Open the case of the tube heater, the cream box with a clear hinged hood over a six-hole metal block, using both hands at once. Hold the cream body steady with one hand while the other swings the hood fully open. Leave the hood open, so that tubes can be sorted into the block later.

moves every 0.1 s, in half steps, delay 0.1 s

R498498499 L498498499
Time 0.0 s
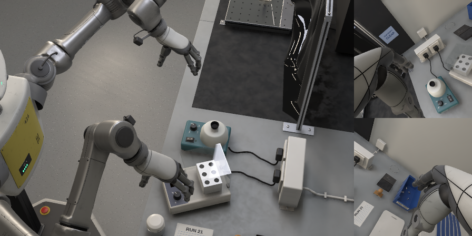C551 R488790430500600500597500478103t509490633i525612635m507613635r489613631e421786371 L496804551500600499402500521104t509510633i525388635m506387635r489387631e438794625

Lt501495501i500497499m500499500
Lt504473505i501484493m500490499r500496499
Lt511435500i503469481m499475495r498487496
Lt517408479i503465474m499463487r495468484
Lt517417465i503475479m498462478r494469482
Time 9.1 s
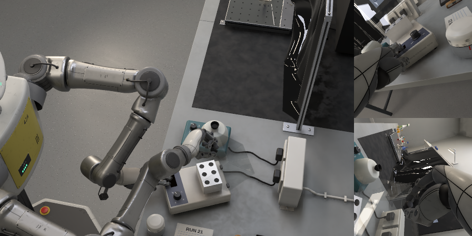C551 R526844497569571512517467593009t516536634i526565636m507558635r489545561e439820393 L461900490514599503404514476042t530396601i530343600m505333608r481343603e474808536

R570498521481510505500t500514495e534430574 Lm501511512
R571504521480510503500t500514495 Lm501510511r500501502
R570510521478510504500t500514495
R563514521480506503500t500513496i498489497 Lm500510511
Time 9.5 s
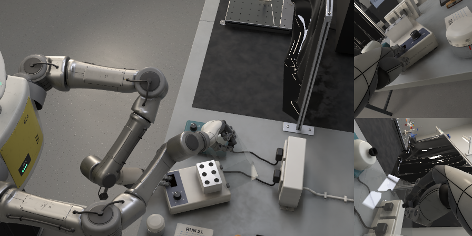C551 R540843501567574497525481595008t516537634i526566636m507558635r489547560e446805408 L461900490514599503404514476041t530396601i529345604m505333609r481343605e474808536

R554516517482504503500t500513496 Lm500510510
R541514514486504502500t499513496i498489496
R532514510488502501500t499513496 Lm500510511
R520510507492500500500t499513496 Lm500512512
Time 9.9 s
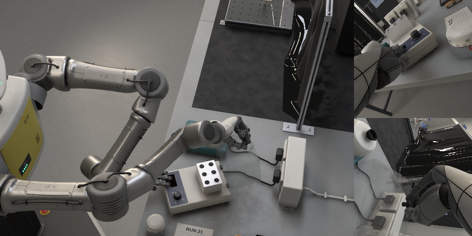C551 R552846503565575486529494596008t516537634i526565636m507559635r489547560e449797426 L461900490514599503404514476040t530396601i529345604m505333608r481343605e474808536

R512508505494500500500t499513496
R505504503t499513496
Rt499513496 Lm500513512
Rt499513496
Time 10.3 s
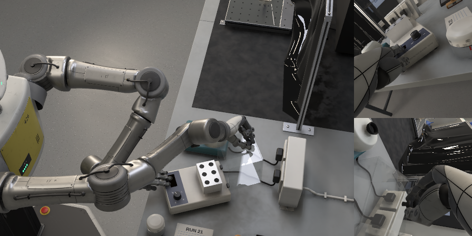C551 R554847504564575483529498596008t516537634i526565635m507559635r489547560e449797433 L461900490514599503404514476040t530396601i529345604m505334609r481343605e474808536

Rt498508498i499492498m500498500
Rt499507498i499494498m500499499 Lm500513513
Rt500503499i499498499m500499499 L496504501m500514513
R496498499t500500499i499500500m500500499 Lm500514514
R494498500t500499500i500501500m500501500 L496502501
R492496500 L494500502m499514514
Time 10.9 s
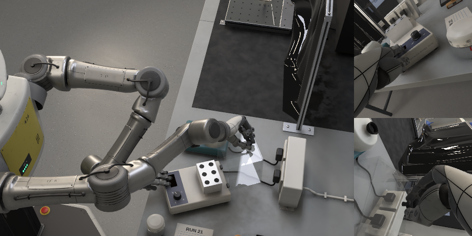C551 R554847504564574483529497596010t516536634i526566636m507559635r489547560e449797433 L461900490514599503404514476040t530396601i529345604m505334609r481343605e474808536

R492494500i500501500m500501500 L496496499m499513513
R490490501t500498500i500503500m500503500 L496490499
R485480500t499493500i500506500m500510500r500499503 L494482500m499511511
R476466496t498489500i500509500m500517500r500499505 L490474501
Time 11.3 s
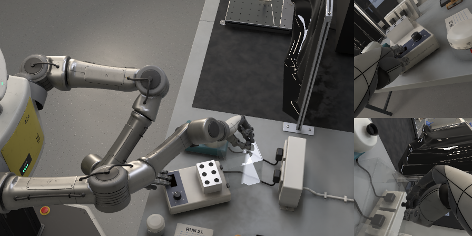C551 R554846505564575483529497596014t516534634i526568636m507561635r489547560e449796432 L461898490513599503404513476038t530396601i529345604m504338614r481343605e474806537

R462454487t498488500i500510500m500516500r500499506e491462467 L481462497m500509508
R445448481t498489500i500511500m500512500r500499506 L472454495m500504503e495460489
R437450471i500507500m500506500r501499505 L464454495m501493494e491446471
R433456464t500497500m500503500r501498504 L459458494m501489490e485442458
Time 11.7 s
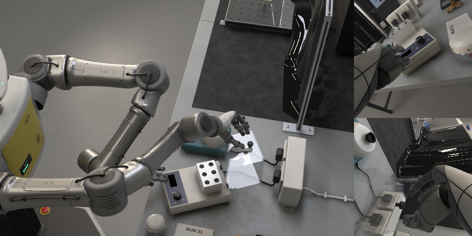C551 R547838503565574483529497596042t514521634i526580636m507580635r489545567e447789424 L458891490511599502404511476033t530396601i529345604m504348624r481343605e474800536

R437468463 L457464493e485448458
R444478467 L459468494m500494493e487464466
R454482473 L466476496m500496495e489474474
R463484479 L473482499e490476478
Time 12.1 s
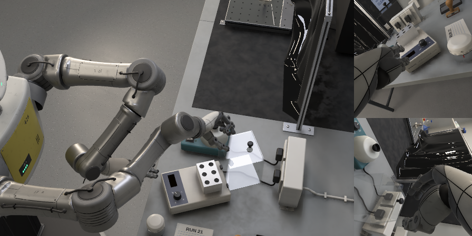C551 R534831496565574483528497596049t513518634i526583636m507583635r490543571e443783410 L449883488511599502404511476038t530396601i529345604m505337613r481343605e471790527

R478492487 L484490500e493486487
R491496496
hold
hold
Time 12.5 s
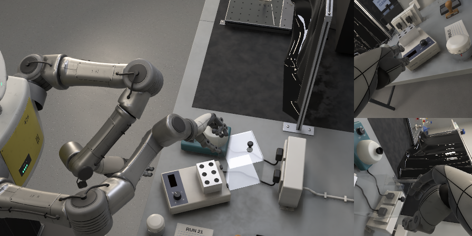C551 R529829492565574483528497596049t513518634i526583636m507583635r490543571e441781405 L446881488511599502403511476040t530396601i529345604m505334610r481343605e469787524

hold
hold
L495500497
hold
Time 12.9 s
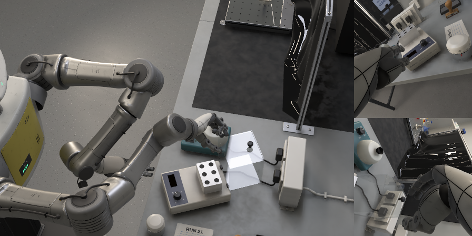C551 R529829493565574483529497596049t513518634i526583636m507583635r490543571e441781405 L446881488511599502403511476040t530396601i529345604m505334610r481343605e469787524

hold
hold
R496498501 L498498501
hold
hold
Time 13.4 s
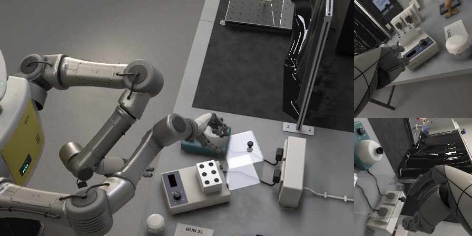C551 R529829493565574483529497596049t513518634i526583636m507583635r490543571e441781405 L446881488510599502403511476040t530396601i529345604m505334610r481343605e469787523

hold
hold
hold
hold
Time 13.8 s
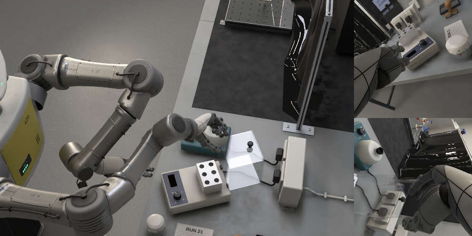C551 R529829493565574483529497596049t513518634i526583636m507583635r490543571e441781405 L446881488511599502403511476040t530396601i529345604m505334610r481343605e469787523

hold
hold
hold
hold
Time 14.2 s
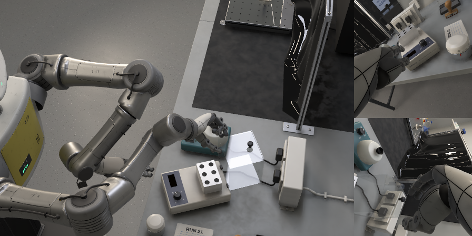C551 R529829493565574483529497596049t513518634i526583636m507583635r490543571e441781405 L446881488511599502403511476040t530396601i529345604m505334610r481343605e469787523

done
